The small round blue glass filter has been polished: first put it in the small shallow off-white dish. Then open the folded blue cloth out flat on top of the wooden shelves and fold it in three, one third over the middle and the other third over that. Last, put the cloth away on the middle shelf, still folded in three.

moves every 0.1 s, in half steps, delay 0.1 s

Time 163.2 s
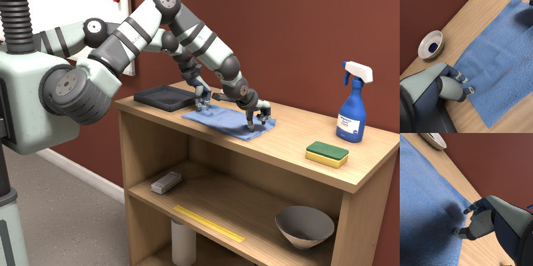C524 R548618535515598514571479568025t513513605i513566606m505536562r492534555e478525501 L504617573493593464429470436000t513467602i514454603m506462554r491464548e421551558

L497498501506498494500t500501501i500499501m500500502r500501502
L497498503509496493500t499506502i499495502m500503504r500501504
L497498501510498491500t499510502i499491502m500502506r500501505
Rt500501500i500499500 L497498501510498489500t499506501i499495501m500500506r500500505
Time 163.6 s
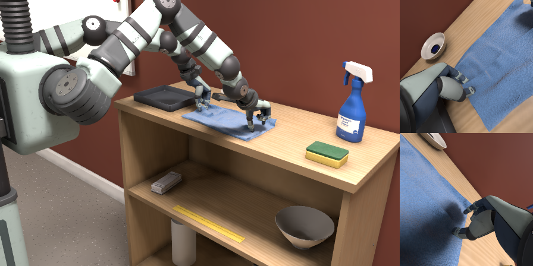C524 R548618535515598514571479568025t513513605i513566606m505536562r492534555e478525501 L504617573497595468429475434000t513468603i514452604m506463556r492465550e420549559

L497498503510496489500t500506500i499495500r500501504
Rt500503500i500498500 L499498504510496489500t500502500i500499500m500500502
R498494499t500503500i500497500 L502500507514496486500t500504500i500496500m499500501
R498492499t500508499i500492499m500500498r500500499 L505500508518496481500t500502500i500498500
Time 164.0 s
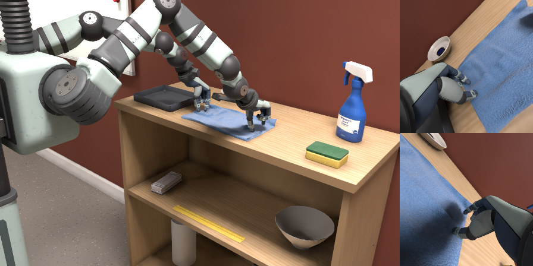C524 R548618535515598514571479568024t513514605i513565606m505536562r492534555e478525501 L505617574505597475429486431009t512476604i513445605m506464561r492466555e417547562

R497490501t500502500i500497500m500501500r500500501 L509498510521494478500t500505500i500495500
R497488501t500503499i500496499m500500501r499500500 L509494512520494480500
R502478505t500499500i500501500m500500501r500500501 L507484511512496483500
R509470512497500501500 L509470512502498488500
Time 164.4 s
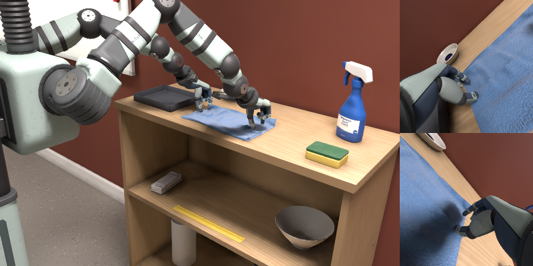C524 R548616535515598514571479568017t513519604i513560605m505537562r491534556e477525500 L507617577519598489431505428016t512480604i513440605m505464562r492466556e416545563

R518464526491498507500 L513462517493498489500
R526462539486496514500 L517460523486500491500
R526468539483496517500r500500499 L517468523486502493500
R521478529486496514500 L515478518489502494500
